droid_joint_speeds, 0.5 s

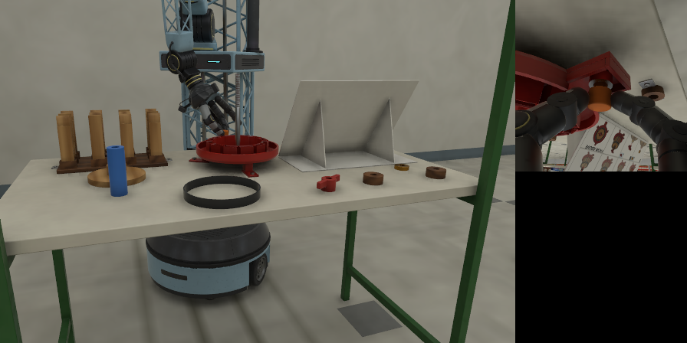R joints -22 45 2 144 -59 -36 -109, 364 289 821, -6 54 -84, -99 -15 -2, 21, tips 0 -25 176, 30 106 170, 0 20 177, -30 106 170. Torso joints 555. Base. Camera 1555 971 1063, -87 -40 -28, -42 91 2

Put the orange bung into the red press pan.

[-0.01, 0.03, -0.01, -0.01, 0.02, -0.01, -0.02, 0.97, 0.000, 0.005, -0.001, 0.000, -0.013, 0.007, 0.000, -0.007, -0.003, 0.000, -0.015, 0.009, 0.000, 0.000, 0.000, 0.000]
